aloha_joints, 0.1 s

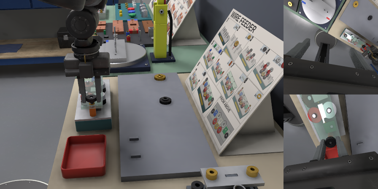R joints 78 61 -102 131 -77 -19 -92, 346 -365 102, 0 0 -100, 94 -35 0, 29. L joints 143 -4 -120 95 -50 49 -167, 457 -10 447, 0 0 -100, 0 -100 0, 110. Torso joints 857. Camera 196 -1110 504, 33 82 -47, 93 -38 -2
[2.489, -0.071, -2.094, 1.665, -0.865, 0.858, -2.908, 1.00, 1.369, 1.073, -1.777, 2.287, -1.339, -0.327, -1.603, 0.26, 0.857]

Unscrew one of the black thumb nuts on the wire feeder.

[2.489, -0.071, -2.094, 1.664, -0.865, 0.858, -2.909, 1.00, 1.366, 1.073, -1.774, 2.285, -1.339, -0.326, -1.701, 0.24, 0.857]
